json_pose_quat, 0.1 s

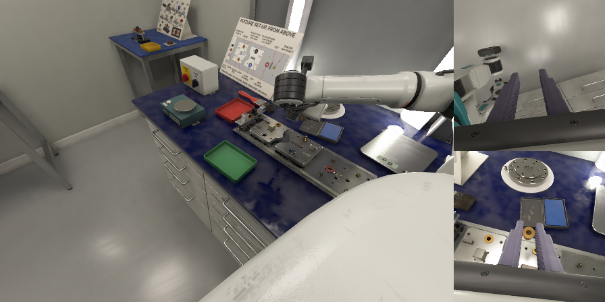R 415 -549 132, 21 -74 -64, -96 -27 0, 21. L 351 238 180, 1 0 -100, 100 -3 1, 35. Base. Head -34 46. Camera 136 -46 486, 58 -39 -72, -57 -82 0
{"right": {"position": [0.415, -0.549, 0.132], "rotation": [0.257, 0.720, -0.548, 0.339], "gripper": 0.021}, "left": {"position": [0.351, 0.238, 0.180], "rotation": [0.002, 0.716, 0.698, 0.001], "gripper": 0.035}, "base": [0.000, 0.000, 0.000], "head": [-0.601, 0.799]}

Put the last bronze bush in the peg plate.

{"right": {"position": [0.440, -0.512, 0.129], "rotation": [0.250, 0.732, -0.532, 0.345], "gripper": 0.016}, "left": {"position": [0.351, 0.238, 0.179], "rotation": [0.002, 0.716, 0.698, 0.000]}}
